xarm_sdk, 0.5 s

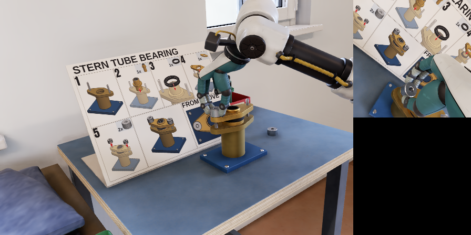R 411 -338 143, 0 0 -100, 77 -64 0, 20, tips 15 29 124, 24 63 125, 6 63 124, -10 43 56, -22 42 51. Base. Camera 340 350 383, 22 -91 -34, -98 -20 -9
arm.set_servo_cartesian([411.3, -337.8, 143.1, 180.0, -0.2, 50.5])
arm.set_gripper_position(173)
arm.move_thumb(15.0, 28.7, 124.2)
arm.move_index(24.1, 63.2, 124.9)
arm.move_middle(6.3, 63.3, 124.5)
arm.move_ring(-10.1, 43.1, 55.8)
arm.move_little(-21.9, 41.7, 50.9)
base.move(0.0, 0.0, 0.0)

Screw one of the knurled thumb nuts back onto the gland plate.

arm.set_servo_cartesian([411.1, -338.0, 143.7, 180.1, -0.4, 30.8])
arm.set_gripper_position(43)
arm.move_thumb(16.8, 44.1, 119.9)
arm.move_index(22.5, 55.0, 122.4)
arm.move_middle(5.8, 57.0, 122.1)
arm.move_ring(-10.0, 42.7, 55.8)
arm.move_little(-21.2, 40.9, 51.6)
base.move(-0.1, 0.0, 0.0)
